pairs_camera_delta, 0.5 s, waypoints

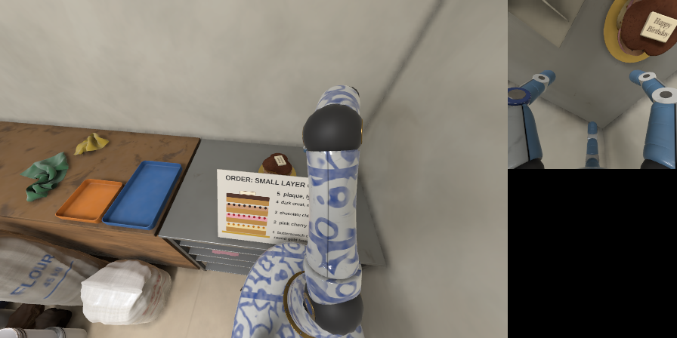R 284 -56 746, 0 63 77, 0 -77 63, 120, tips 0 -68 147, 59 34 147, -58 34 147. Base. Camera 753, 0 -63 -77

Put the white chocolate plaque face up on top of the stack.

done
